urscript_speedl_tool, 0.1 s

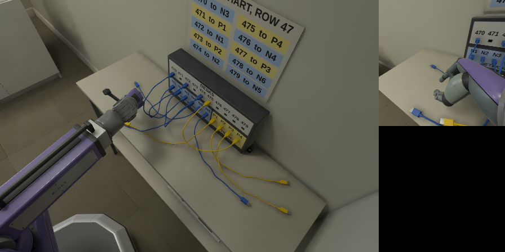R -235 772 656, -52 77 37, 59 0 81, 8, tips 15 28 122, 15 67 123, 6 36 87, -9 31 79, -19 32 71. Base. Camera 873, 4 82 56, 100 -5 0

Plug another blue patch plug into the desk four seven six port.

speedl(in_tool([0.014, -0.033, 0.179, 0.40, -0.01, -0.52]), a=5)
rq_move(233)
set_thumb([0.000, 0.000, 0.000])
set_index([0.000, 0.000, 0.000])
set_middle([0.000, 0.000, 0.000])
set_ring([0.000, 0.000, 0.000])
set_little([0.000, 0.000, 0.000])
set_base([0.000, 0.000, 0.00])
